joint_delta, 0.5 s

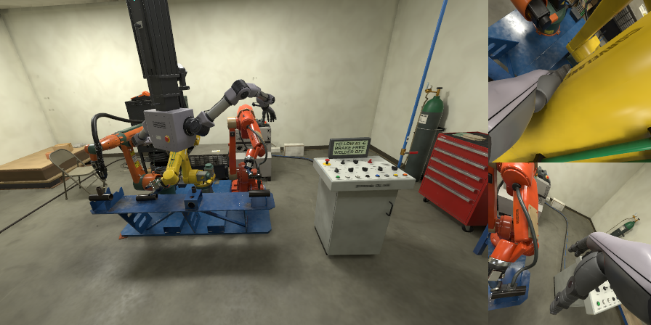R joints -28 138 82 -33 32 170, 592 -423 1380, 0 0 -100, 100 0 0, 96, tips 15 -12 123, 26 105 124, 5 106 125, -16 106 122, -40 102 103. L joints -8 59 83 81 -50 94, 461 564 1004, 56 -71 -43, -12 -58 80, 26, tips 55 -104 74, 30 -140 101, 5 -150 106, -20 -145 98, -44 -122 85. Torso joints 624. Base. Camera -888 -1141 1744, 77 50 -40, 52 -85 -5

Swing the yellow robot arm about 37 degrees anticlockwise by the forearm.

L500473539439501563501t500500500i500497496m500497496r500500500l500500500
